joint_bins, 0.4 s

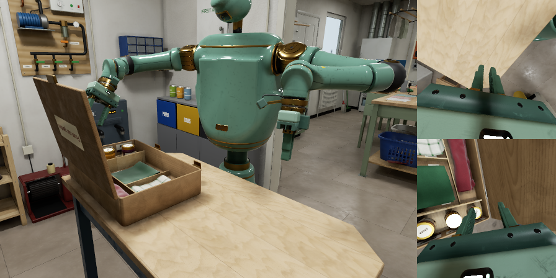R joints 79 64 -79 112 78 -69 -12, 549 -285 220, 60 15 -79, 80 -13 58, 50. L joints 57 78 -57 126 105 -102 -7, 385 360 182, 17 2 -98, -98 -10 -17, 13. Torso joints 389. Base. Camera 1068 577 438, -78 -55 -30, -58 82 1

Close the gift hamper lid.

166 98 122 106 205 51 161 109 128 128 128 128 128 128 128 31 128 128 128 128
